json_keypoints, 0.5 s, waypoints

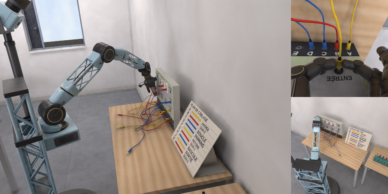R 938 217 138, 33 1 -94, 29 95 11, 8, tips 0 -17 159, 30 95 176, 0 14 161, -30 95 176. Base. Camera -82 -1439 888, 45 81 -37, 86 -51 -7
{"arm": {"points": [898.2, 215.9, 251.4, 933.7, 203.5, 136.6, 941.7, 229.8, 139.6], "thumb": [0.0, -17.1, 158.7], "index": [30.3, 95.4, 175.8], "middle": [0.0, 13.9, 161.5], "ring": [-30.3, 95.2, 175.7]}, "base": [0.0, 0.0, 0.000]}

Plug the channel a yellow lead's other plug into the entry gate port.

{"arm": {"points": [882.3, 222.9, 245.3, 923.3, 211.8, 132.5, 929.7, 232.8, 135.0], "thumb": [0.0, -12.5, 157.7], "index": [30.3, 124.4, 156.8], "middle": [0.0, 13.2, 159.6], "ring": [-30.3, 125.2, 156.7]}, "base": [-0.1, 0.0, 0.000]}
